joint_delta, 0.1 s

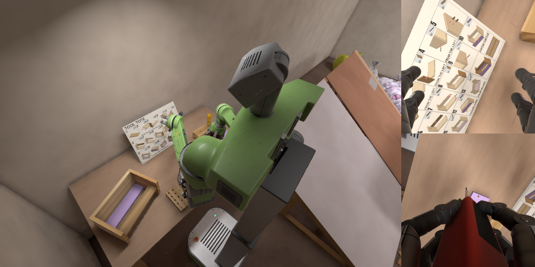R joints 1 -62 70 117 59 -148 36, 315 -208 285, 20 -3 -98, 91 37 18, 18, tips 21 -16 144, 18 19 146, -18 16 145, -18 -16 145. L joints -32 8 24 88 28 -93 72, 588 -118 276, 57 -36 -74, -82 -30 -48, 122, tips 19 69 147, 18 -69 147, -18 -69 147, -18 69 147. Torso joints 843. Base. Camera -95 446 1158, 42 -53 -74, -76 -65 3

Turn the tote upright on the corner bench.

R498497502502500499503485t497533480i501450463m501454465r501547465 L501498500502501500499500t500500500i500500500m500500500r500500500 B495450452
